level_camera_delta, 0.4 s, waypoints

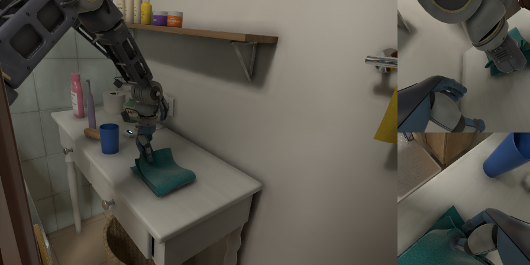R -128 399 720, 39 77 -51, -45 64 62, 1, tips 13 28 105, 18 42 105, 3 40 106, -10 37 100. L -140 308 884, 3 100 1, -96 3 30, 55, tips 13 -5 104, 17 -73 105, 4 -73 105, -10 -74 103. Camera 1200, 3 38 93, 100 -8 0

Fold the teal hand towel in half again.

R499511501500500500499t504535482i497481490m501489494r500500500 L500500500500500500499t500500500i500500500m500500500r500500500
